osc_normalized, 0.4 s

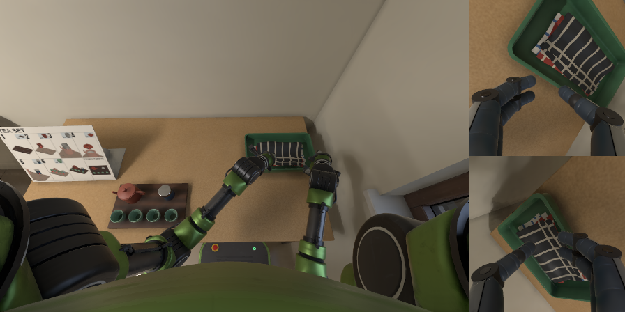R 477 -337 912, 44 -9 -89, -79 44 -43, 29, tips 0 -24 146, 12 23 147, -12 23 147. L 471 -127 911, 37 -16 -91, 49 -80 34, 30, tips 0 24 146, 12 -22 147, -12 -23 147. Base. Camera 97 1 1655, 48 1 -87, 2 -100 0

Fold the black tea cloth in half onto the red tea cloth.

[-0.026, 0.002, 0.013, 0.001, 0.016, -0.014, 0.45, 0.000, -0.023, 0.001, 0.000, 0.023, 0.001, 0.000, 0.024, 0.001, -0.026, 0.008, 0.013, 0.000, 0.000, 0.000, 0.42, 0.000, 0.029, 0.001, 0.000, -0.033, 0.000, 0.000, -0.024, 0.000, 0.000, 0.000, 0.000]
